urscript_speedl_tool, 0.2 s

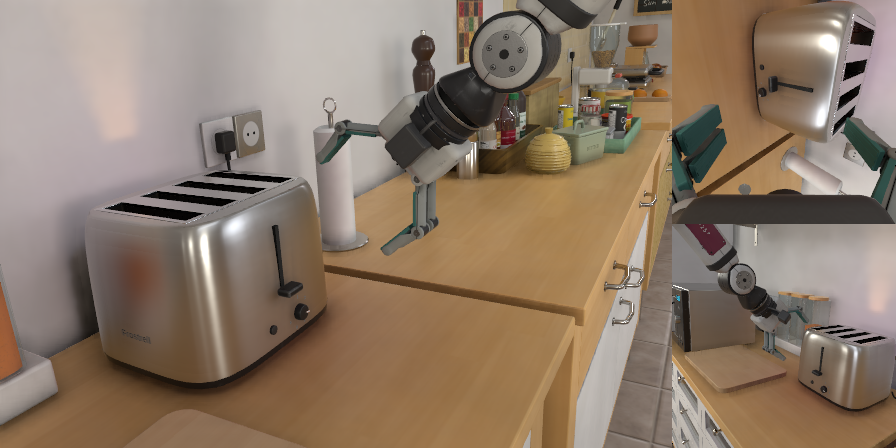R 11 190 666, -63 67 39, -57 -74 35, 120. Camera 414, -2 31 95, 100 7 0

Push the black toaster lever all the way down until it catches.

halt
